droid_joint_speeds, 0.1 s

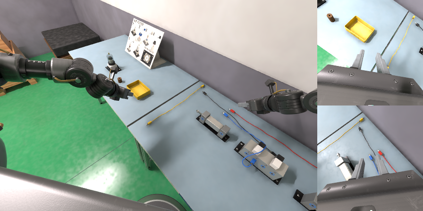R joints 74 55 -82 97 -45 -17 -85, 650 -322 161, 58 28 -76, 44 -90 0, 34. L joints 95 52 -114 117 -39 -35 -53, 592 278 177, 64 -17 -75, -25 -97 0, 34. Torso joints 780. Base. Head 12 50. Camera 126 15 672, 64 13 -76, 20 -98 0

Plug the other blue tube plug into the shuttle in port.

[-0.15, -0.52, -0.19, -1.10, 0.28, 0.79, -1.01, 0.69, 0.00, 0.00, 0.00, 0.00, 0.00, 0.00, 0.00, 0.69, -0.001, 0.000, 0.000, 0.00, 0.00, 0.00]
